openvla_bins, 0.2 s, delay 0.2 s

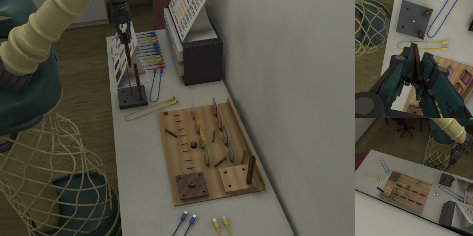R -236 -363 1588, 6 72 69, 98 -16 9, 17. Base. Camera 2068, -5 -72 -70

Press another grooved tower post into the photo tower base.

108 117 154 128 128 128 0 128 128 128
